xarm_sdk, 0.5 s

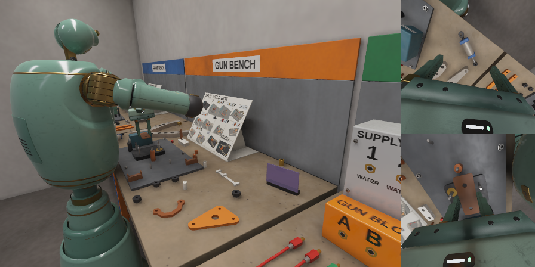R 277 -102 985, 0 0 -100, -92 40 -1, 38. L 324 299 1044, 0 0 -100, 0 100 0, 110. Base. Camera -290 -979 1287, 71 64 -30, 66 -75 -6
right.set_servo_cartesian([276.9, -101.5, 985.5, -179.7, -0.1, -113.6])
right.set_gripper_position(297)
left.set_servo_cartesian([324.3, 298.6, 1043.8, 179.9, -0.1, -180.0])
left.set_gripper_position(850)
base.move(0.0, 0.0, 0.0)

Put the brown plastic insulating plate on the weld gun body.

right.set_servo_cartesian([258.1, -56.3, 953.2, -180.0, 0.2, -110.1])
right.set_gripper_position(0)
left.set_servo_cartesian([324.7, 298.7, 1043.8, 180.0, 0.0, -180.0])
base.move(0.2, -0.2, 0.0)
